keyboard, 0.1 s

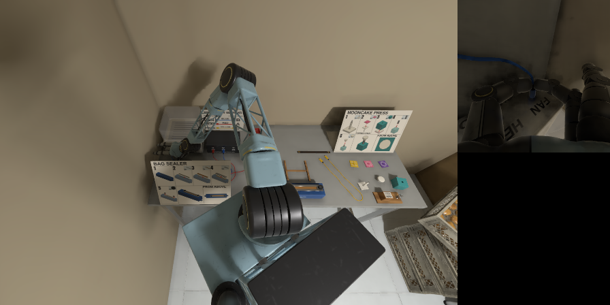R -394 1056 664, -65 72 22, -74 -67 0, 0, tips 0 -14 157, 30 99 175, 0 9 159, -30 94 177. Base. Head -32 57. Camera 1096, 0 84 54, 100 0 0

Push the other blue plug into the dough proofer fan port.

> f1 w1
